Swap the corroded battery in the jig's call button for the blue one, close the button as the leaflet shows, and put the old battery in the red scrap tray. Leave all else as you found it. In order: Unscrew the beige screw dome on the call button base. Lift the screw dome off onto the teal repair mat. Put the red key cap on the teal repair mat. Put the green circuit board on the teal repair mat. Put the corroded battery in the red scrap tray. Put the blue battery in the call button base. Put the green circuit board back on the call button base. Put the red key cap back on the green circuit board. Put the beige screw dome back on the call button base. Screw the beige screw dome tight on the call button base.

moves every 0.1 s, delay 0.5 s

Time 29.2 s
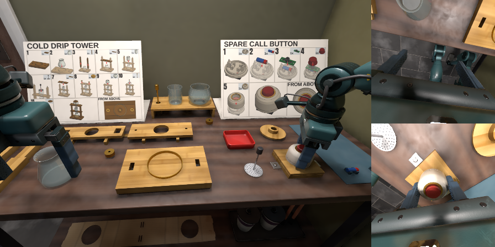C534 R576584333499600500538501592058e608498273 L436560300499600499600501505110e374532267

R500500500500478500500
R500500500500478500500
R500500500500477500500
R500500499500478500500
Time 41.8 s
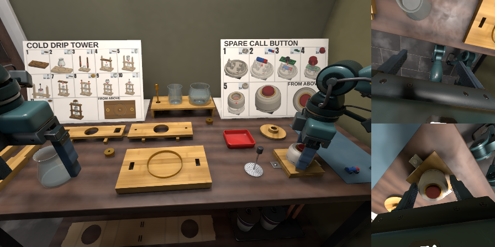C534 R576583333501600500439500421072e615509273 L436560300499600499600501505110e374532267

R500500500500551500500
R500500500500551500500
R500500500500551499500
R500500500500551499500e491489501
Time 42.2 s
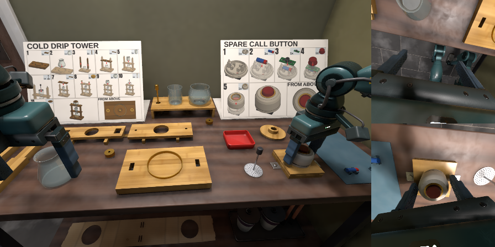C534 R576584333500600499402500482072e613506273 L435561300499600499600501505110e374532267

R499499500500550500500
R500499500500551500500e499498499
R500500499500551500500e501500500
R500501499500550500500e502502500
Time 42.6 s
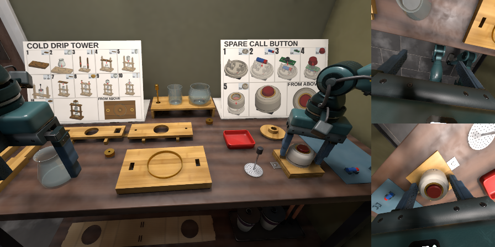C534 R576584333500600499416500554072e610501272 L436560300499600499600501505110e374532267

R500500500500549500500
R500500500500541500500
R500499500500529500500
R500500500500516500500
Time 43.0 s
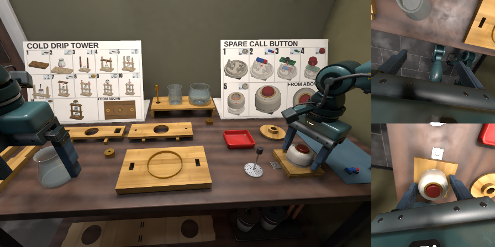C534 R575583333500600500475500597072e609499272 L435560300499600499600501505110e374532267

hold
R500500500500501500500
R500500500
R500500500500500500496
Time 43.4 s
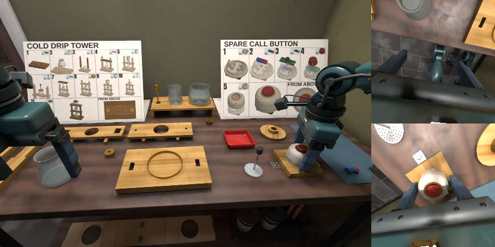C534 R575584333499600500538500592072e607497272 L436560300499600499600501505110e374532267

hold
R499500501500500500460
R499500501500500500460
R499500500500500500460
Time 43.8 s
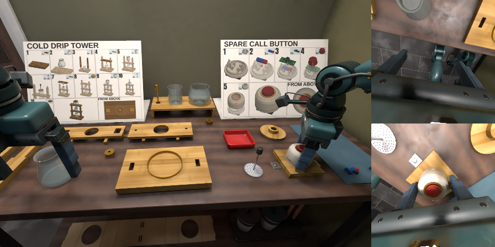C534 R575584333499600500547500589072e606496272 L436560300499600499600501505110e374532267

R500500500500499500490
R500500500500499500490
R500500500500500500490
hold
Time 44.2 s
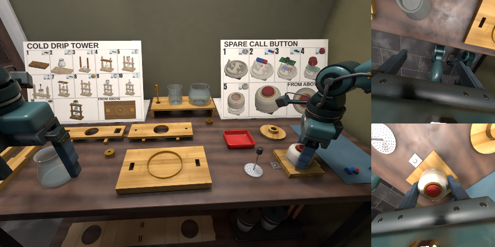C534 R575584334500600500547500588058e606496273 L436560300499600499600501505110e374532267

hold
hold
hold
R500500500500496500500e504504500
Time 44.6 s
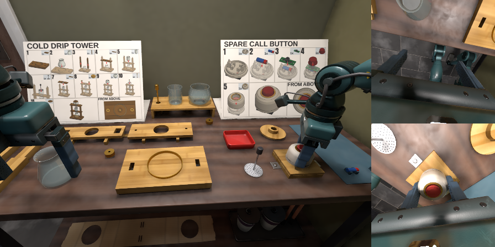C534 R575584334500600500546500589057e606496273 L436560300499600499600501505110e374532267

R500500500500492500500
R500500500500487501500
R499500500500483500500
R499500500500481500500
R499500500500480500500
R499500500500480501500
R499500500500481501500
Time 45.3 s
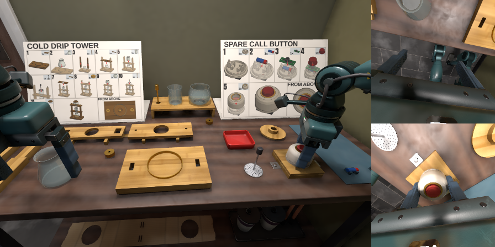C534 R575584333499600500536500593057e608498273 L436561300499600499600501505110e374532267

R500500500500481500500
R500500500500481500500
R500500500500481500500
R500500500500481500500
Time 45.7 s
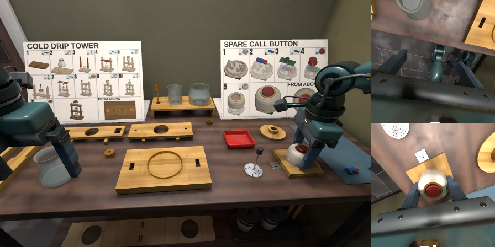C534 R575584333500600500508500600057e609500273 L436561300499600499600501505110e374532267

R500500500500481500500e505507500
R500500500500481500500
R500500500500481500500
R500500500500481500500
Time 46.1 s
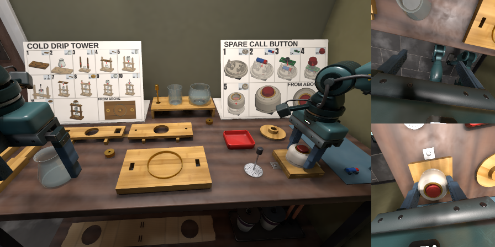C534 R575584333500600500481500598057e610501273 L436561300499600499600501505110e374532267

R500500500500481500500
R500500500500481500500
R500500500500481500500
R500499500500481500500
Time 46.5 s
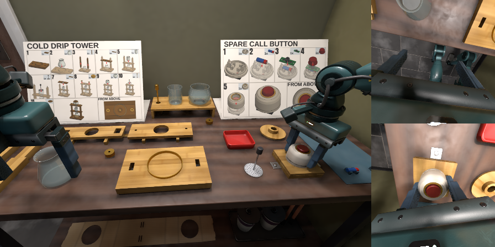C534 R575584333500600500454500589057e612503273 L436561300499600499600501505110e374532267

R500499500500481500500
R500500500500481500500
R500500500500481500500e504507500
R500500500500481500500
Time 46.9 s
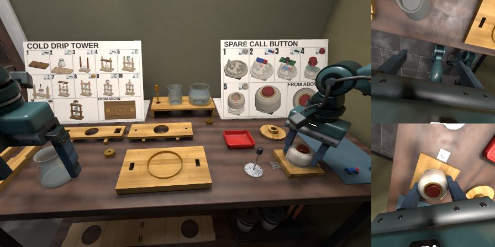C534 R576584333500600500431500573057e613505273 L436560300499600499600501505110e374532267

R500500500500481500500
R501500500500481500500
R501500500500481500500
R500500500500481500500
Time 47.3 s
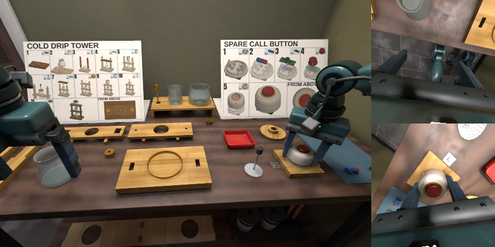C534 R576583333500600500414500551057e614507273 L436561300499600499600501505110e374532267

R500500499500481500500
R500500499500481500500
R501499500499481500500
R501499500499481500500
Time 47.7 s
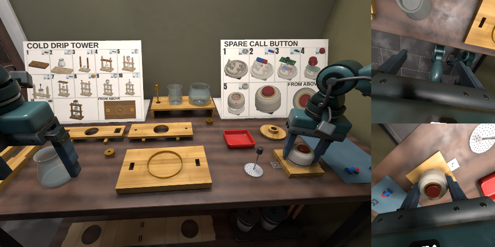C534 R576583333500600500403500524057e615508272 L436560300499600499600501505110e374532267

R500499500500481500500
R500500500500481499500
R500500500500481499500e503505501
R500499500500481500500
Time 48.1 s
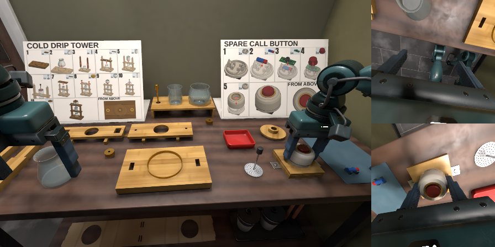C534 R576583333500600499400500496057e616509272 L436560300499600499600501505110e374532267

R501499500500481500500
R501500500500481500500
R501500500500481500500
R501500499500481500500
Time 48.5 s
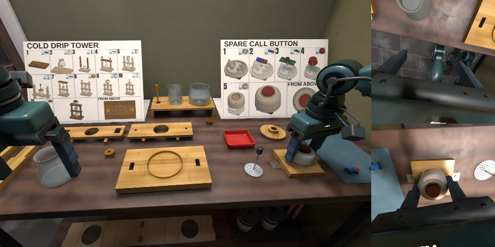C534 R576583333501600499405501469057e616510273 L435560300499600499600501505110e374532267

R501500500500481500500
R501500500500481499500
R501500500500481499500
R501500500500481499500
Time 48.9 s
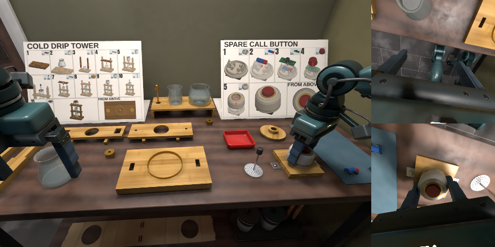C534 R576583333500600500417500444057e617512273 L436561300499600499600501505110e374532267

R501500500500481500500
R501500500500481500500
R501500500500482500500e502505500
R501500500500482499500
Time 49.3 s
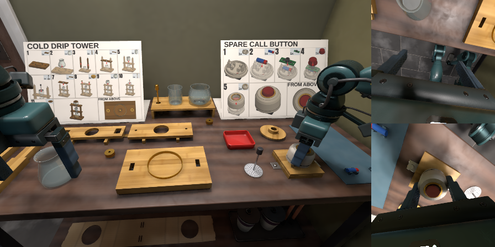C534 R576583333501600500437500423057e617513273 L436561300499600499600501505110e374532267

R501500500500481499500
R501500500500480499500
R502500500500481500500
R502500500500482500500
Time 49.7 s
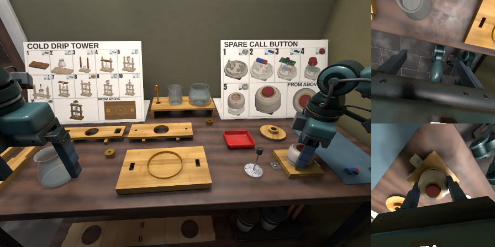C534 R576583333500600500460500408057e618514273 L436561300499600499600501505110e374532267

R501500500500485499500
R501500500500489499500
hold
hold
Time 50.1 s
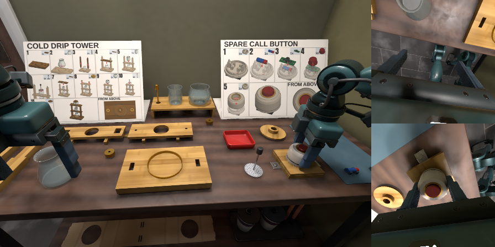C534 R576583333500600500488500401057e618515273 L436561300499600499600501505110e374532267

R501500500500500499500
hold
hold
R501500500500497500500
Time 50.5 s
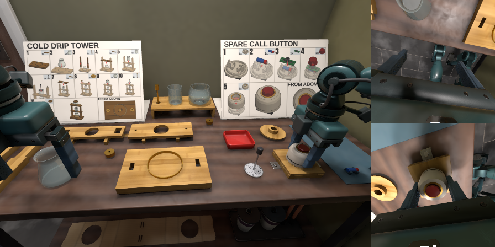C534 R576583333500600500504500400057e618515273 L436561300499600499600501505110e374532267

R501500500500492500500
R501500500500488499500
R501500500500484499500e502504500
R501500500500482499500
R501499500500482500500
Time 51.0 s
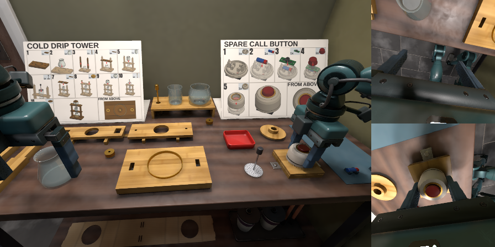C534 R576583333500600500505500400057e618515273 L436561300499600499600501505110e374532267

R501499500500482500500
R501499500500482500500
R502500500500482499500
R502500501500482499500
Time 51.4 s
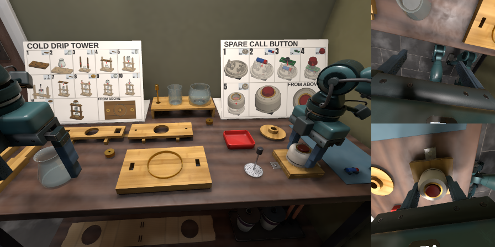C534 R576583334500600500525500403057e619516273 L436560300499600499600501505110e374532267

R501500501500482499500
R501499501500482499500
R501499500500482499500
R501499500501482499500
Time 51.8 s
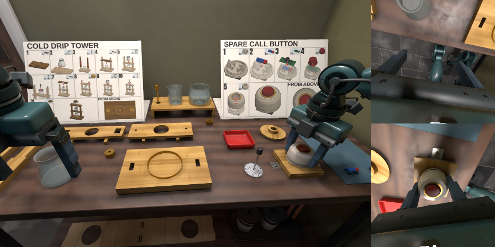C534 R576583334499600501550501413057e619517273 L436561300499600499600501505110e374532267

R501499500501482499500e502505500
R501500500500482500500
R501500500500482500500
R501500500500482499500
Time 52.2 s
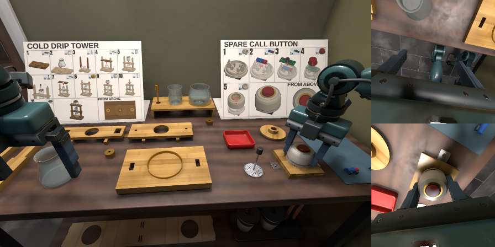C534 R576583334500600500571500429057e619517273 L436561300499600499600501505110e374532267

R501500500500482499500
R501500500500482500500
R501500500500482500500e498494499
R501500500500482499500
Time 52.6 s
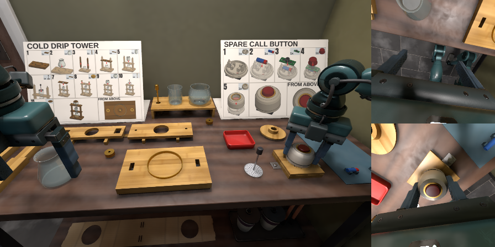C534 R576583334499600501587501451057e620519273 L436561300499600499600501505110e374532267

R501500500500482499500
R501500501500482499500
R501499501500482500500
R501499501500482500500
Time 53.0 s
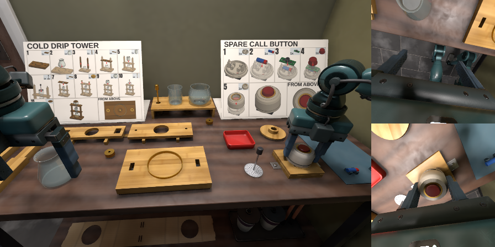C534 R576583334499600501597501476057e620518272 L436561300499600499600501505110e374532267

R501499500500482500500
R501499500500482499500
R501499500500486499500
R500499500500490499500
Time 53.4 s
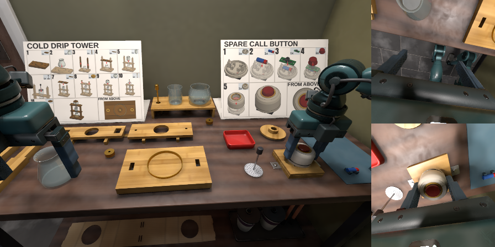C534 R576583334499600501600501503057e619517273 L436560300499600499600501505110e374532267

R500500500500494500500
hold
hold
R500499500
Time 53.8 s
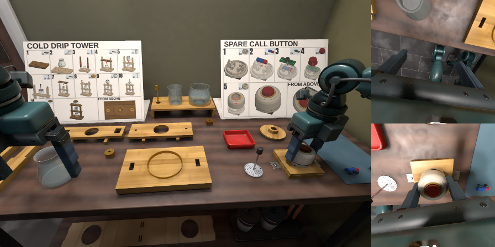C534 R576583334499600500596501529057e619517273 L436560300499600499600501505110e374532267

hold
R500497501
R500496501
R500496500
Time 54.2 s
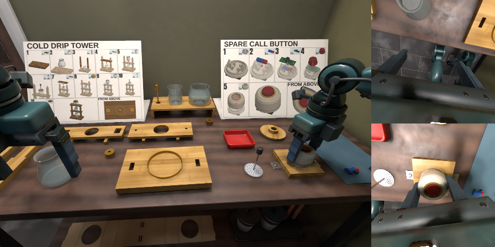C534 R576583334499600500593501535057e619517273 L436560300499600499600501505110e374532267

R500497500
R500497500
R500496500
R500497500
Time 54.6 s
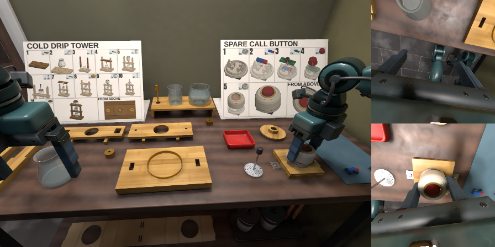C534 R576582334499600500594501535057e619517273 L436560300499600499600501505110e374532267

R500498501
hold
hold
hold
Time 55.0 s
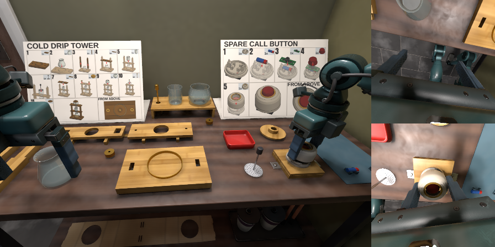C534 R576580334499600500594501535057e619517272 L436560300499600499600501505110e374532267

hold
R500494499
R500487499
R500479500
R500476502500501500500
R504483504500507500500e499497500
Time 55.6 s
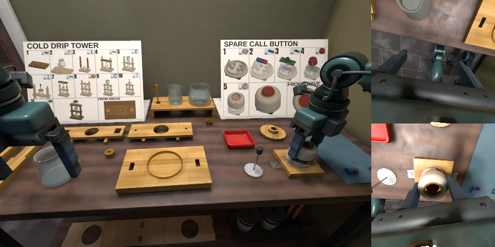C534 R576580334499600500594501535057e619516273 L436560300499600499600501505110e374532267

R508493507500513500500
R511499509500517500500
R511499510500518500500
R510499510500517500500
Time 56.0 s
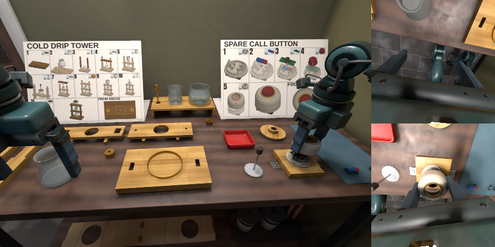C534 R576572334499600500594501535057e619514272 L436560300499600499600501505110e374532267

R510500510500517499500
R510501509501517499500
R510501509501518500500
R510500510500518500500
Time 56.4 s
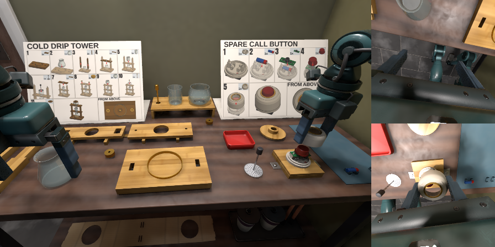C534 R580570338499600500599501513057e618514272 L435561300499600499600501505110e374532267

R511500510500517500500
R511500510500517500500e498502504
R510500510500517500500
R510500510500517500500
